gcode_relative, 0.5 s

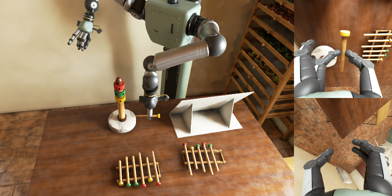R 537 -295 403, 50 0 -87, 82 31 47, 48, tips 0 -34 145, 23 32 146, 0 31 147, -23 102 129. L 577 214 192, 0 0 -100, 79 62 0, 6, tips 0 13 144, 23 -78 145, 0 -11 146, -23 -84 143. Base. Camera 1223 644 1036, -60 -42 -68, -59 81 2

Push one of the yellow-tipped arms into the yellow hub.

T1 G91 G1 X-0.3 Y-0.7 Z-0.1 A0.0 B0.0 C0.0 S47.7
T2 G91 G1 X-56.5 Y-86.6 Z23.0 A0.0 B0.0 C0.0 S0.0
